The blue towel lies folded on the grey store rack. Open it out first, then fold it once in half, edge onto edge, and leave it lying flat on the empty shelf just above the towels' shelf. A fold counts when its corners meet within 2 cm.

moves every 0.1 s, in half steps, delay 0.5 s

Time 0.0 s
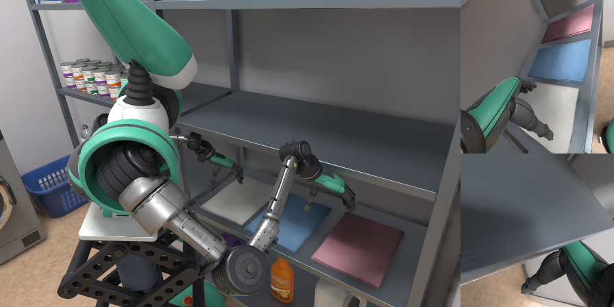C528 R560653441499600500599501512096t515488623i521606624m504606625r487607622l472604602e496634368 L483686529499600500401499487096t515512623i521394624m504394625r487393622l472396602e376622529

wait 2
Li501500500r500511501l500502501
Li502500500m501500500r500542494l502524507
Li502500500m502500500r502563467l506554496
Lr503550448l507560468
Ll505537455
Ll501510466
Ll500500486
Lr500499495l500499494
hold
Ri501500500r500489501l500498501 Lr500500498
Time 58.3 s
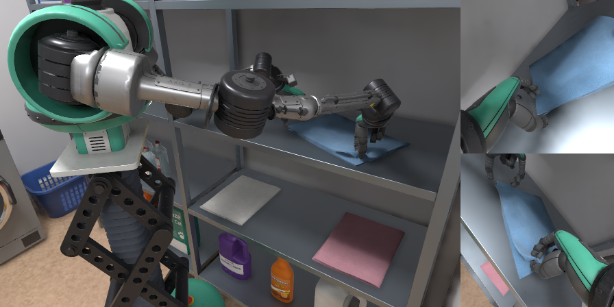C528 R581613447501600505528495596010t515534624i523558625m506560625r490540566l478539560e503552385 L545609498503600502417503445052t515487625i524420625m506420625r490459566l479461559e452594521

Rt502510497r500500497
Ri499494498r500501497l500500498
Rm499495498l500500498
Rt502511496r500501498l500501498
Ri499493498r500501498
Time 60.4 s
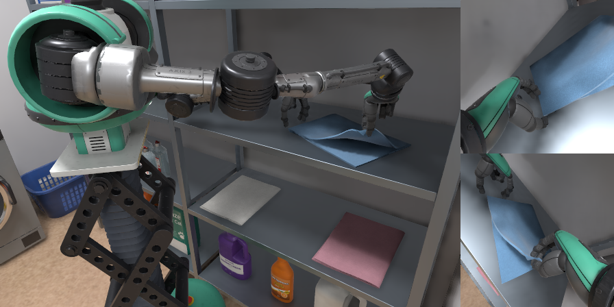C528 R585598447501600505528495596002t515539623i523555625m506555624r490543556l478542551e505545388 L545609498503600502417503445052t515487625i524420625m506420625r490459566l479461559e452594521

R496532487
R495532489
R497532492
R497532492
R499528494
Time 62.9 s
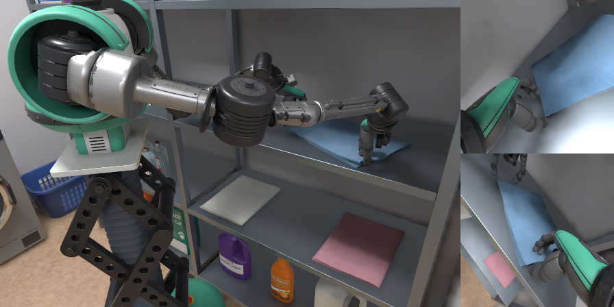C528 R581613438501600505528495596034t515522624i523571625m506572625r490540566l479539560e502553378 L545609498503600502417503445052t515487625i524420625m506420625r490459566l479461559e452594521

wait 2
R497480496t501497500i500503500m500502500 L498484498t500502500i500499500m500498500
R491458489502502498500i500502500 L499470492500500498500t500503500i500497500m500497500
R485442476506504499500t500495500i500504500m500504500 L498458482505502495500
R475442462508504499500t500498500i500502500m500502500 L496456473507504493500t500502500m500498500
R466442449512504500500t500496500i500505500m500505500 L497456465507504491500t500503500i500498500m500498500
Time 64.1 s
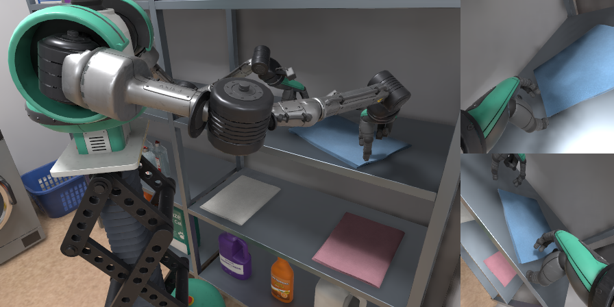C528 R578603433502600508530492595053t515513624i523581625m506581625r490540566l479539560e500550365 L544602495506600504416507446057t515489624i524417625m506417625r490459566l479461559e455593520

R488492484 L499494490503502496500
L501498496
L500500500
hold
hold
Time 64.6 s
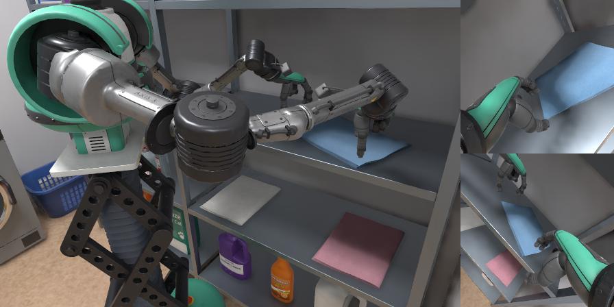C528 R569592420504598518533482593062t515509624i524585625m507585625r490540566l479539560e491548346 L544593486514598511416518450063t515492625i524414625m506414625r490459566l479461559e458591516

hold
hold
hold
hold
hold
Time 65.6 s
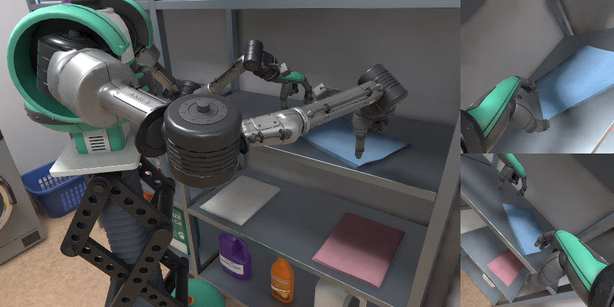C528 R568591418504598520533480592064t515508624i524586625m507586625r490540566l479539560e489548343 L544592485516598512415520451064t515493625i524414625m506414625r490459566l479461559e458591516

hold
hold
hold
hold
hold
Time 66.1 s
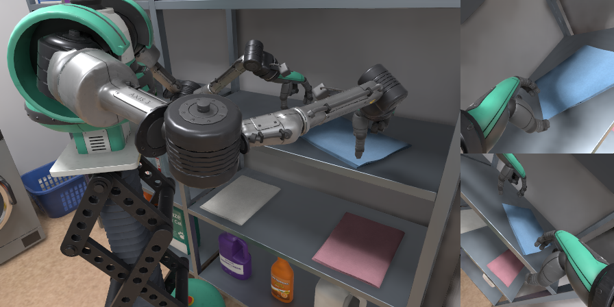C528 R568591418504598520533480592064t515508624i524586625m507586625r490540566l479539560e489548343 L544593485516598512415520451064t515493625i524414625m506414625r490459566l479461559e458591516

done
